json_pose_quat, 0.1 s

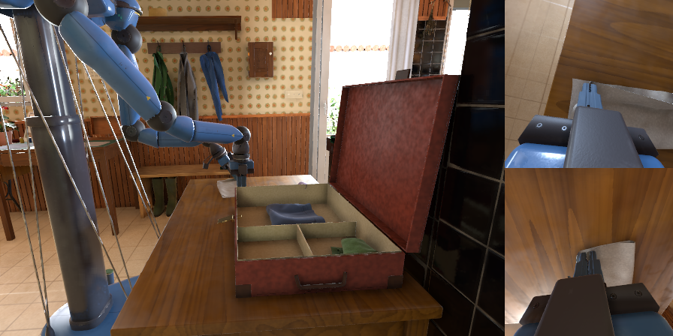R 516 72 23, -2 0 -100, -99 -16 2, 6. L 499 265 25, 55 4 -83, 7 -100 0, 2. Base. Camera 505 -1019 388, 5 97 -24, 100 -6 -2
{"right": {"position": [0.516, 0.072, 0.023], "rotation": [0.008, 0.760, -0.649, -0.009], "gripper": 0.006}, "left": {"position": [0.499, 0.265, 0.025], "rotation": [0.012, -0.957, -0.035, -0.289], "gripper": 0.002}, "base": [0.000, 0.000, 0.000]}

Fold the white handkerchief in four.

{"right": {"position": [0.517, 0.073, 0.019], "rotation": [0.013, 0.760, -0.649, -0.010], "gripper": 0.000}, "left": {"position": [0.502, 0.266, 0.020], "rotation": [0.011, -0.957, -0.036, -0.287], "gripper": 0.000}}
